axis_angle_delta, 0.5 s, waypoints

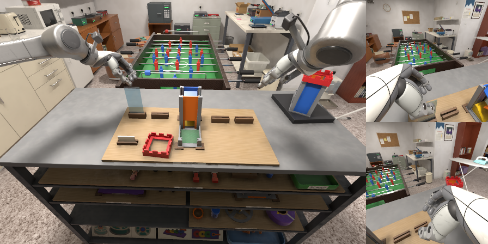R 632 -248 249, 38 43 -82, 73 -69 -3, 38, tips 14 24 134, 26 78 135, 7 78 135, -11 43 72. L 755 202 193, -2 -55 -83, -100 3 0, 30, tips 15 -28 134, 25 -74 136, 7 -74 135, -11 -43 71. Camera 141 1 486, 78 0 -63, 0 -100 0

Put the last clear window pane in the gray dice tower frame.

right position: 0.0 -0.1 0.0; rotation: 0.95 0.32 -0.01 0.1; gripper: 3.8; thumb: 0.0 0.1 0.0; index: 0.0 0.1 0.0; middle: 0.0 0.1 0.0; ring: 0.0 0.0 0.0
left position: 0.0 0.1 -3.5; rotation: 0.51 0.02 0.86 0.1; thumb: 0.0 0.1 -0.1; middle: 0.0 -0.1 0.0; ring: 0.0 0.0 0.0
